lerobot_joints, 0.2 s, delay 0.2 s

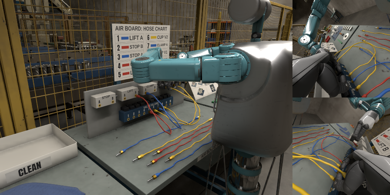R joints 96 29 -103 72 127 -56 -60, 536 -95 178, 2 0 -100, 1 100 0, 9, tips 18 30 107, 18 64 108, 7 43 73. L joints 89 31 -81 93 95 -59 -35, 501 35 235, 21 0 -98, 1 100 0, 8, tips 18 -31 106, 18 -63 108, 6 -44 74. Torso joints 380. Base. Camera -265 934 541, 68 -67 -30, -70 -71 0
{"right_j1.pos": 96.4, "right_j2.pos": 29.1, "right_j3.pos": -103.0, "right_j4.pos": 72.0, "right_j5.pos": 127.0, "right_j6.pos": -55.7, "right_j7.pos": -60.5, "right_grip.pos": 9, "right_thumb_x.pos": 18.1, "right_thumb_y.pos": 29.5, "right_thumb_z.pos": 107.0, "right_index_x.pos": 18.0, "right_index_y.pos": 63.7, "right_index_z.pos": 107.7, "right_middle_x.pos": 6.6, "right_middle_y.pos": 43.2, "right_middle_z.pos": 72.8, "left_j1.pos": 88.9, "left_j2.pos": 30.6, "left_j3.pos": -80.6, "left_j4.pos": 93.1, "left_j5.pos": 95.0, "left_j6.pos": -59.4, "left_j7.pos": -34.5, "left_grip.pos": 8, "left_thumb_x.pos": 18.0, "left_thumb_y.pos": -30.6, "left_thumb_z.pos": 106.3, "left_index_x.pos": 18.0, "left_index_y.pos": -63.4, "left_index_z.pos": 107.7, "left_middle_x.pos": 6.4, "left_middle_y.pos": -43.7, "left_middle_z.pos": 74.3, "t1.pos": 379.7, "forward.pos": 0.0, "left.pos": 0.0, "turn_left.pos": 0.0}

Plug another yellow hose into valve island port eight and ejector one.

{"right_j1.pos": 96.3, "right_j2.pos": 28.9, "right_j3.pos": -102.9, "right_j4.pos": 71.7, "right_j5.pos": 127.1, "right_j6.pos": -55.9, "right_j7.pos": -60.6, "right_grip.pos": 1, "right_thumb_x.pos": 17.1, "right_thumb_y.pos": 35.5, "right_thumb_z.pos": 105.9, "right_index_x.pos": 18.0, "right_index_y.pos": 57.6, "right_index_z.pos": 107.7, "right_middle_x.pos": 6.6, "right_middle_y.pos": 43.3, "right_middle_z.pos": 73.2, "left_j1.pos": 88.9, "left_j2.pos": 30.6, "left_j3.pos": -80.6, "left_j4.pos": 93.0, "left_j5.pos": 95.0, "left_j6.pos": -59.4, "left_j7.pos": -34.6, "left_grip.pos": 8, "left_thumb_x.pos": 18.0, "left_thumb_y.pos": -30.7, "left_thumb_z.pos": 106.3, "left_index_x.pos": 18.1, "left_index_y.pos": -63.3, "left_index_z.pos": 107.4, "left_middle_x.pos": 6.4, "left_middle_y.pos": -43.8, "left_middle_z.pos": 74.5, "t1.pos": 379.6, "forward.pos": 0.2, "left.pos": 0.0, "turn_left.pos": 0.0}
